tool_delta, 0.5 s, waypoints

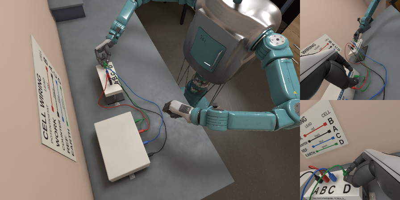R -206 697 617, 21 43 -88, -98 3 -22, 0, tips 14 36 123, 16 57 125, 7 45 62. L 123 664 319, -30 94 16, 83 34 -45, 13, tips 15 -27 125, 15 -66 125, 7 -44 74. Base. Camera 1711, 5 87 50, 100 -6 0

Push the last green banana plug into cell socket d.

R498500501500500499501t505530486i505468483m500500500 L501500500500500500499t500500500i500500500m500500500 B500500500
